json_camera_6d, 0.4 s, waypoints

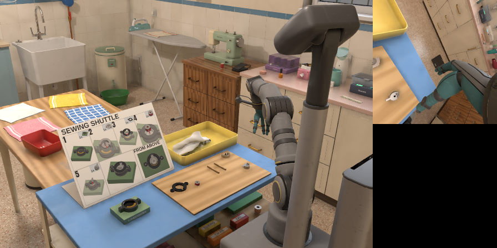R 314 34 1590, -11 99 0, 61 6 79, 81, tips 13 -10 103, 18 89 104, 3 90 105. Base. Camera 833, 0 -91 -41
{"arm": {"position": [0.314, 0.034, 1.590], "rotation": [-0.782, -0.084, 0.618, 0.615, 0.065, 0.786], "gripper": 0.081, "thumb": [0.013, -0.010, 0.103], "index": [0.018, 0.089, 0.104], "middle": [0.003, 0.090, 0.105]}, "base": [0.000, 0.000, 0.000]}

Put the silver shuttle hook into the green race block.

{"arm": {"position": [0.180, 0.065, 1.665], "rotation": [-0.570, -0.340, 0.748, 0.822, -0.233, 0.520], "gripper": 0.081, "thumb": [0.013, -0.010, 0.103], "index": [0.018, 0.089, 0.104], "middle": [0.003, 0.089, 0.105]}, "base": [0.000, 0.000, 0.000]}
